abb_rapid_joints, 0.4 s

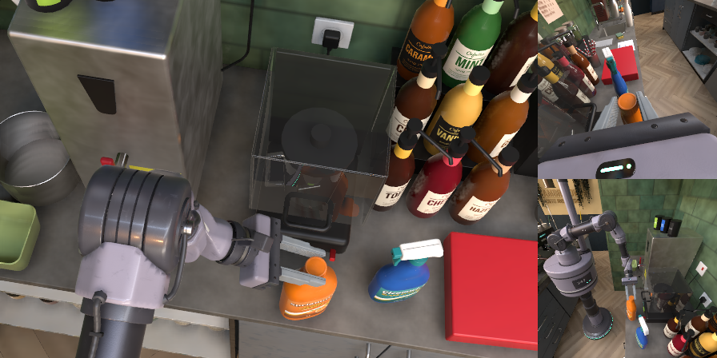R joints -44 65 102 108 -64 2, 509 167 249, 65 -51 -57, -61 -79 0, 38. Torso joints 485. Camera 207 -32 1303, 29 33 -90, 81 -59 4
MoveAbsJ [-44.1,65.0,102.4,108.2,-63.9,1.7], vmax, fine, tool0;
g_MoveTo 38.5;
Set_torso [484.5];

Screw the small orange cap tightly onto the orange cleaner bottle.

MoveAbsJ [-45.7,62.8,105.3,106.1,-63.0,2.4], vmax, fine, tool0;
g_MoveTo 28.5;
